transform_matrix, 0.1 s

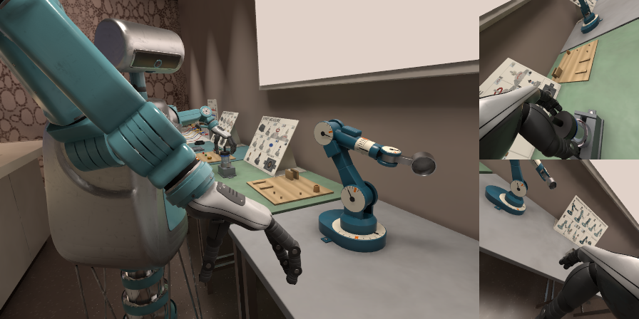R 346 -434 1023, 0 0 -100, 100 0 0, 96, tips 15 -12 123, 21 106 124, 4 106 125. L 237 643 974, -1 0 -100, -95 30 1, 63, tips 15 -8 124, 21 -86 125, 4 -86 126. Base. Camera 359 -775 1264, -3 97 -23, 100 2 -7
right matrix: -0.001 1.000 0.000 0.346 1.000 0.001 0.000 -0.434 0.000 0.000 -1.000 1.023; gripper: 0.096; thumb: 0.015 -0.012 0.123; index: 0.021 0.106 0.124; middle: 0.004 0.106 0.125
left matrix: -0.303 -0.953 -0.009 0.237 -0.953 0.303 -0.001 0.643 0.004 0.008 -1.000 0.974; gripper: 0.063; thumb: 0.015 -0.008 0.124; index: 0.021 -0.086 0.125; middle: 0.004 -0.086 0.126
base: 0.000 0.000 0.000

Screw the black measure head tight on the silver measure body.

right matrix: -0.001 1.000 0.000 0.347 1.000 0.001 0.000 -0.434 0.000 0.000 -1.000 1.023
left matrix: 0.154 -0.988 0.001 0.238 -0.988 -0.154 0.004 0.643 -0.003 -0.001 -1.000 0.975; gripper: 0.064
